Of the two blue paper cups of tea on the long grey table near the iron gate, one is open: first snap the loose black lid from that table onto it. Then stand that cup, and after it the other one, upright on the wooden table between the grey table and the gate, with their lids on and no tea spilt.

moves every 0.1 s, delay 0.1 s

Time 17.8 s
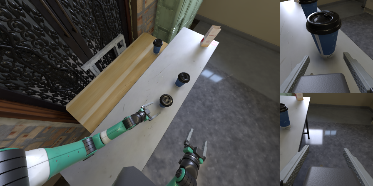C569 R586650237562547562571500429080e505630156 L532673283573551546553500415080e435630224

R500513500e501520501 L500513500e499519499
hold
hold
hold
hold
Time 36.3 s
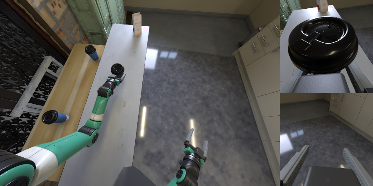C569 R585644240562547562571500430080e504626159 L458653351517550585598500480068e434625241

L426501490500484500500
L426501490500484500500
L426501490501483501500
L425501489501483501500
L425500489501483501500
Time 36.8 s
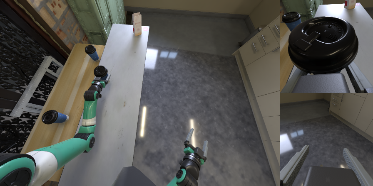C569 R585644240562547563571500430080e504626159 L428654347498550586600500503068e430626233

L425501488500483500500
L425500489500483500500
L426501489500483500500
L426500489500484500500
L425501488500484501500
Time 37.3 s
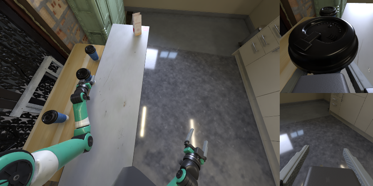C569 R585644240562547563571500430080e504626159 L397654342478550584597499526068e428626232

L425500488500484501500
L426500488500483501500
L428501488500484500500
L435504489500485500500
L443509490500487500500
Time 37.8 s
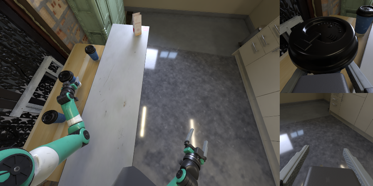C569 R585644240562547563571500430080e504626159 L367655337460550577588500547068e423625236

L456514492500490501500
L468518494500493501500
L481519496
L491517498500497500500
L497511500
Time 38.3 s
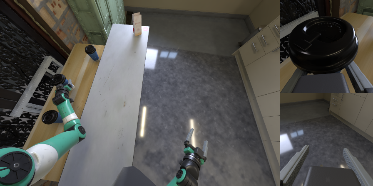C569 R585644240562547562571500430080e504626159 L351662334451550571582500557068e417624241

hold
hold
hold
L500499500
hold
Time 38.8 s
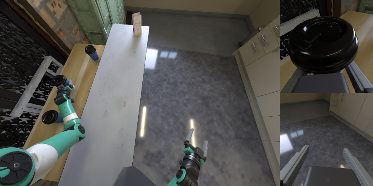C569 R585644240562547562571500430080e504626159 L351664334450550571582500558068e417623242

hold
L499499500
hold
hold
hold
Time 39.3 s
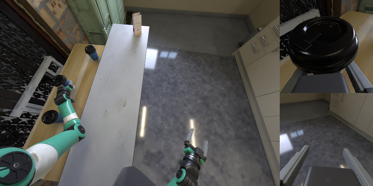C569 R585644240562547562571500430080e504626159 L351664334450550571582500558068e417623241

hold
L500505500
L500511500
L500519500
L500523500
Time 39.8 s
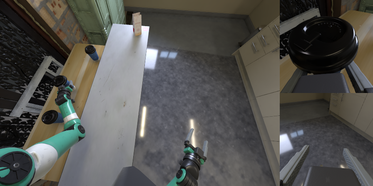C569 R585644240562547562571500430080e504626159 L351665334450550571582500558068e417623242

L500521500
L500517500
L500512500
L500509500
hold
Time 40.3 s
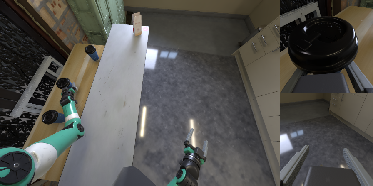C569 R585644240562547562571500430080e504626159 L351674334450550571582500558068e415623244

hold
hold
L500500500
L500502500
L500504500
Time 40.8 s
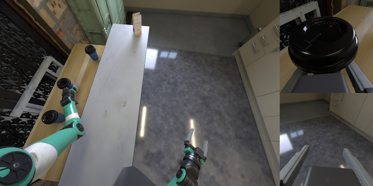C569 R585644240562547562571500430080e504626159 L351675334450550571582500558068e415622244

L500507500
L500499500
hold
hold
hold
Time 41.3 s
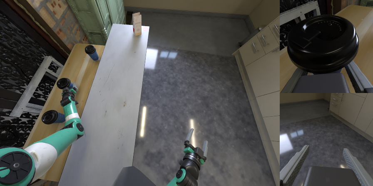C569 R585644240562547562571500430080e504626159 L351675334450550571582500558068e415622244

L499498501501500500506
hold
L499500500500500500500
L499501500
hold
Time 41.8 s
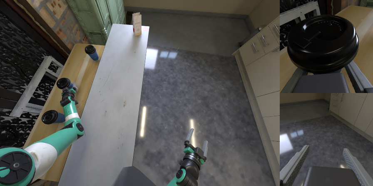C569 R585644240562547562571500430080e504626159 L351675334450550571582499558067e415622244

L500501500
hold
hold
hold
hold
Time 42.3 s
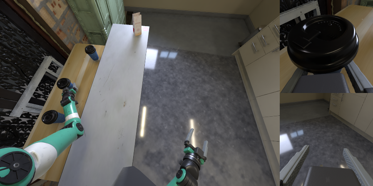C569 R585644240562547562571500430080e504626159 L350676334450550571582500558067e415622244

hold
hold
hold
L501500501500500500512
hold
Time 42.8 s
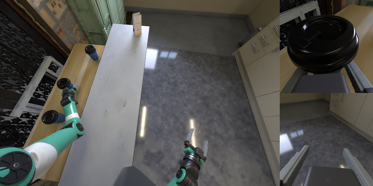C569 R585644240562547562571500430080e504626159 L350676334450550571582500558067e415622244

hold
hold
hold
L500501498
L504501494
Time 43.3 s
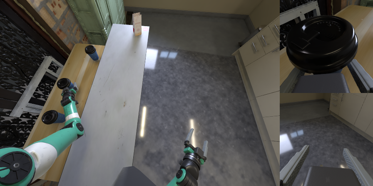C569 R585644240562547562571500430080e504626159 L351676334450550571582500558079e415622244

L508500488
L515500479
L520498472
L523494467
L525487465
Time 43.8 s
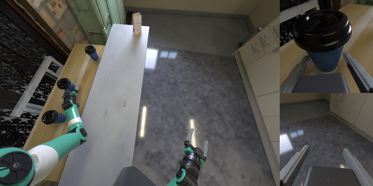C569 R585644240562547562571500429080e504626159 L356676327450550571582500558079e419625238

L524477466
L523468468
L520465472
L516466477
L511474484
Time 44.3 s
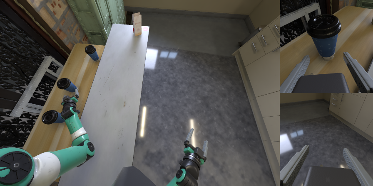C569 R585644240562547562571500429080e504626159 L365665314450550571582500558079e431627222

L507481490
L504489495
hold
hold
hold
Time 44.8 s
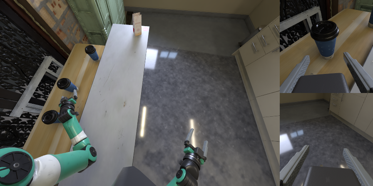C569 R585644240562547562571500430080e504626159 L368658310450550571582500558079e435626217

hold
hold
hold
hold
hold
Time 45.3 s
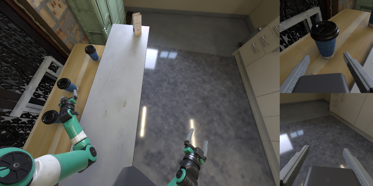C569 R585644240562547562571500430080e504626159 L368658310450550571582500558079e435626217

hold
hold
hold
hold
hold
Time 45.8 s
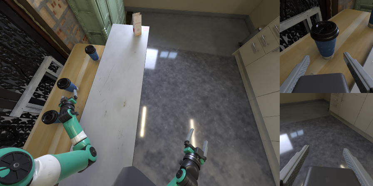C569 R585644240562547562571500430080e504626159 L368658310450550571582500558079e435626217

hold
hold
hold
hold
hold
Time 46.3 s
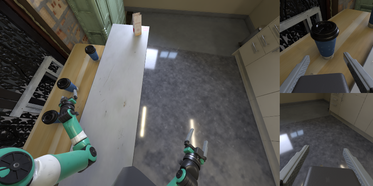C569 R585644240562547562571500430080e504626159 L368658310450550571582500558079e435626217

done
